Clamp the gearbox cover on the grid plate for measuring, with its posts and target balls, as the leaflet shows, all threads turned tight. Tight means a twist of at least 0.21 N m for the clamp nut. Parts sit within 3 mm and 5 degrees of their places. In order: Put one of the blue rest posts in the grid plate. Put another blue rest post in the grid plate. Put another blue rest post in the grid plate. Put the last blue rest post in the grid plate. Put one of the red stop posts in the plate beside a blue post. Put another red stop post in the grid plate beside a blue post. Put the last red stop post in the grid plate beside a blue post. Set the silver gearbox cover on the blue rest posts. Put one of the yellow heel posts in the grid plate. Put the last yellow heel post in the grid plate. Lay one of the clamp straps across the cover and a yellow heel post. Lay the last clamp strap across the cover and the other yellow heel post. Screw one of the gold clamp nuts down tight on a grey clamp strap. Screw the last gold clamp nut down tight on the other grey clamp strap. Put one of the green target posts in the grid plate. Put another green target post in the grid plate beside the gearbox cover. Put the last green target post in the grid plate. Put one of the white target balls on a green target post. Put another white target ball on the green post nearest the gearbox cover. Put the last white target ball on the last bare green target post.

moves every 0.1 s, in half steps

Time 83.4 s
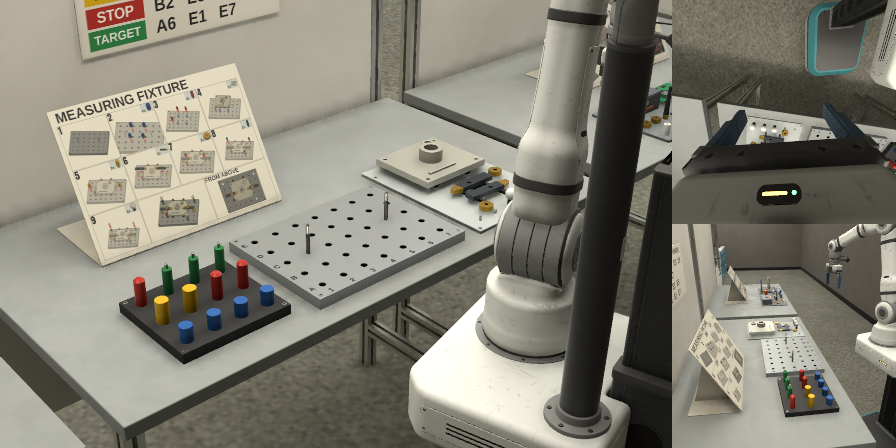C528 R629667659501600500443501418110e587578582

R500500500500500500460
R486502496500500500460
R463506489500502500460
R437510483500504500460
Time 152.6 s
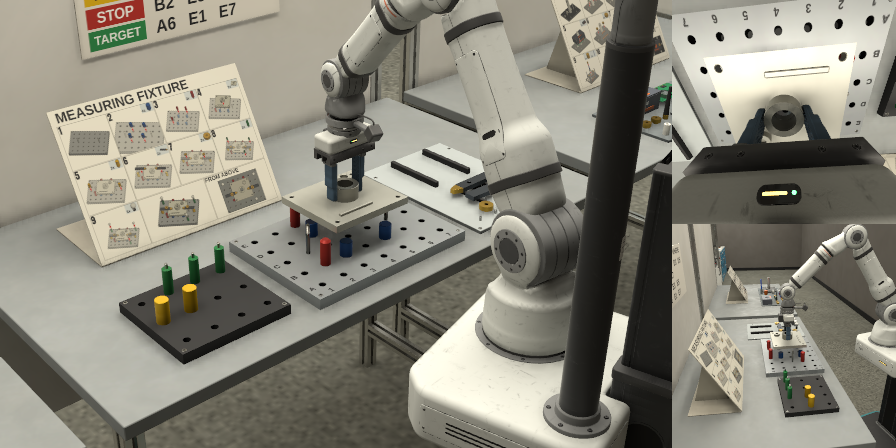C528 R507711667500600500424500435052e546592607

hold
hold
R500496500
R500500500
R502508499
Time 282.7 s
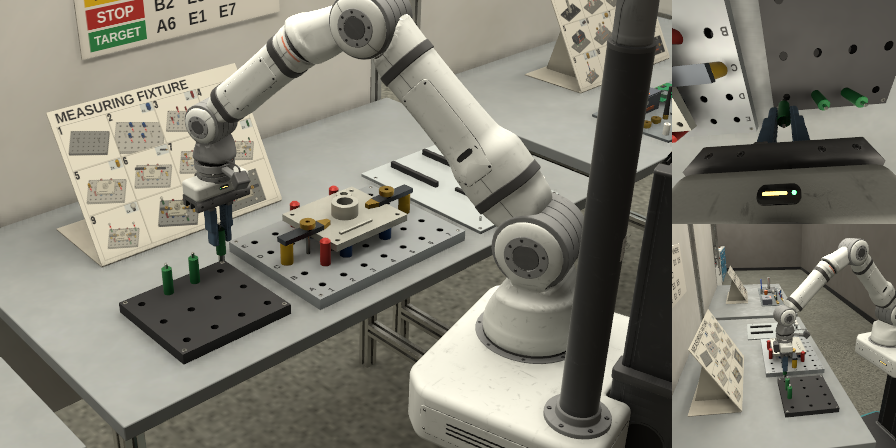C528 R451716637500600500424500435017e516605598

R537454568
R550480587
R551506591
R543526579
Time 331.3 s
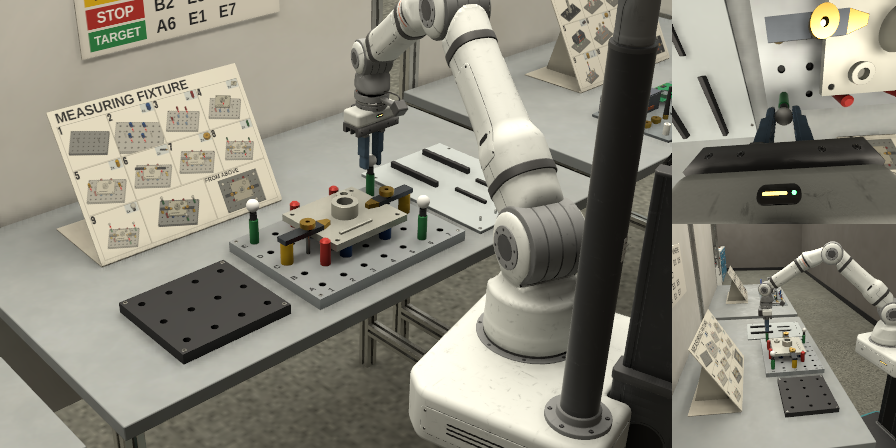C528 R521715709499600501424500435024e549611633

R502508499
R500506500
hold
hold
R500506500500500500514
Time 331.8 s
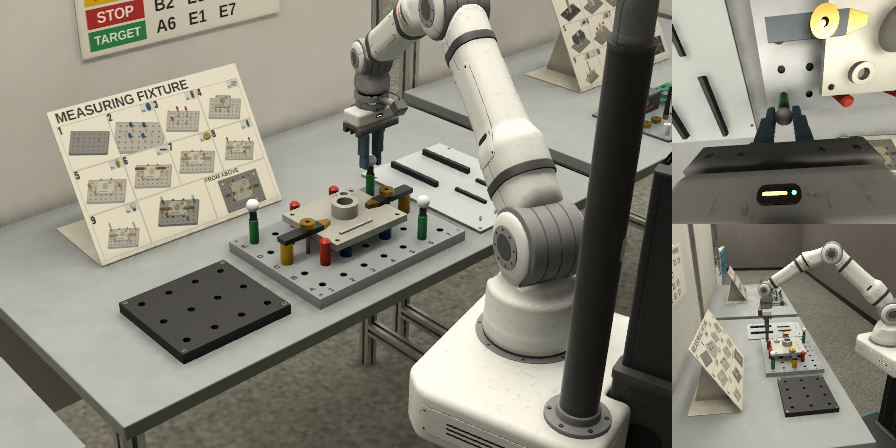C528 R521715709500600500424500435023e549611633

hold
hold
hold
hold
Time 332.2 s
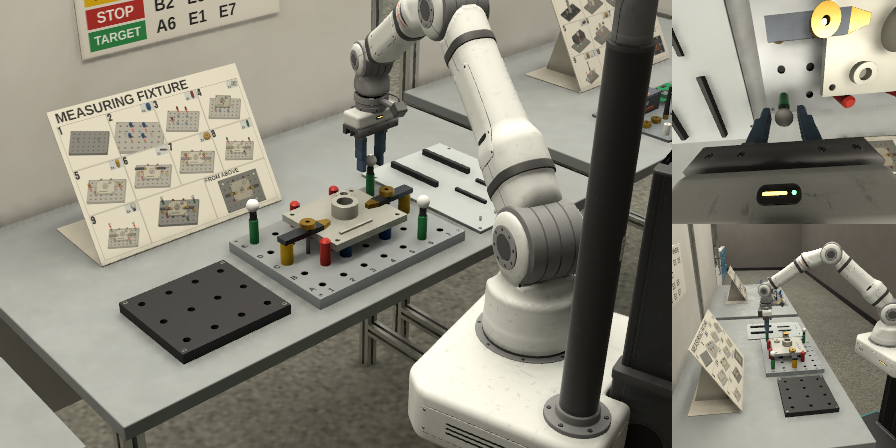C528 R521716709500600500424500435037e549611633

hold
hold
hold
R502470499
R503440497500500500523
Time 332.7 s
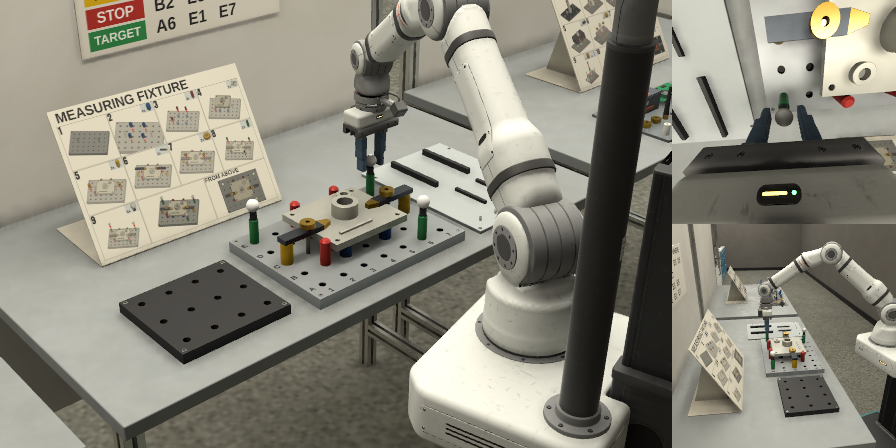C528 R521715709500600500424500435037e549610633

R509424482
R519432462
R530438444
R538442431
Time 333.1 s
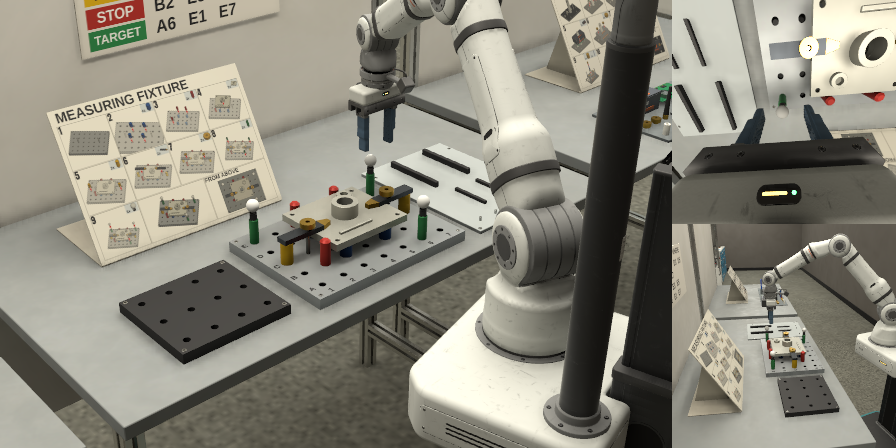C528 R525700702500600501424500435060e553600624

R544446422
R545452420
R542460423
R538468429
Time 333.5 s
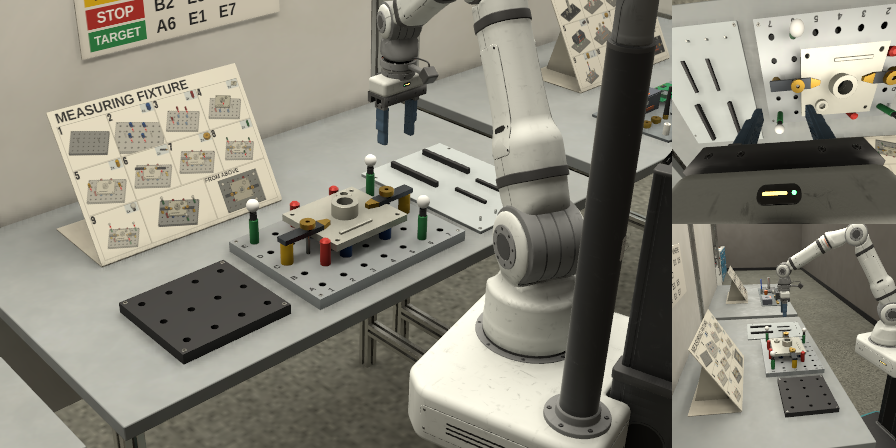C528 R533690687500600501424500435060e560589608

R530484444
R524498458
R513504477
hold
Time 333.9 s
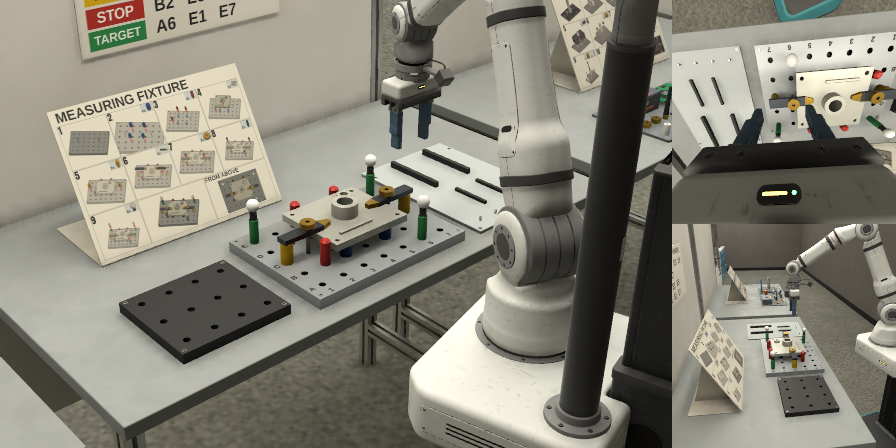C528 R538689677500600501424500435060e564584600

hold
hold
hold
hold
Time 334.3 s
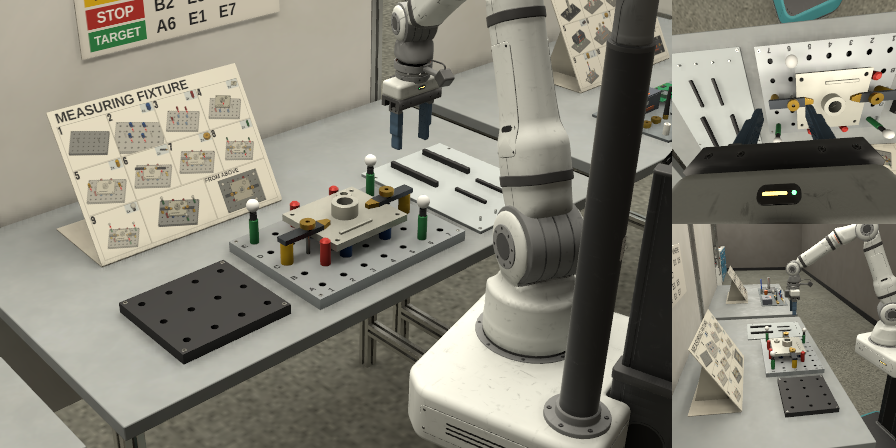C528 R538689677500600500424500435060e564584600

hold
hold
hold
hold
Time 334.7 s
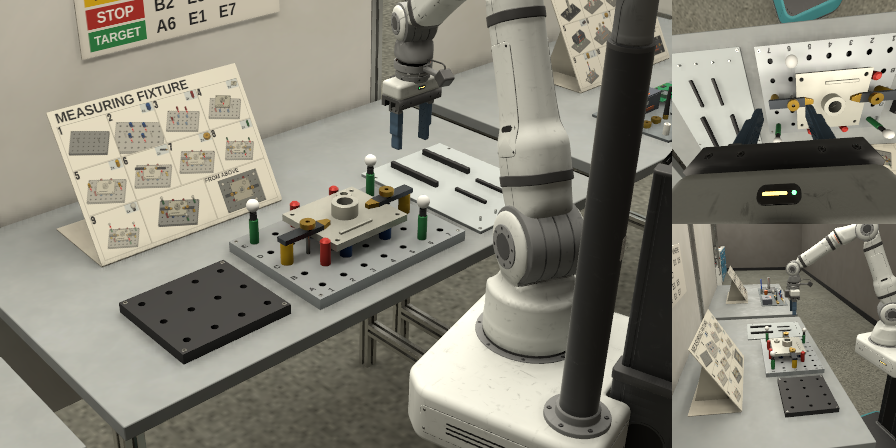C528 R538689677500600500424500435060e564584600

hold
hold
hold
hold
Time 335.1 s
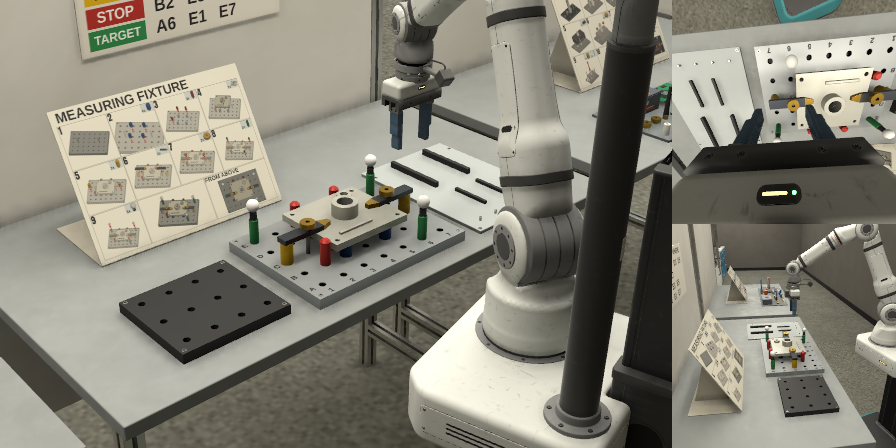C528 R538689677500600500424500435060e564584600

done
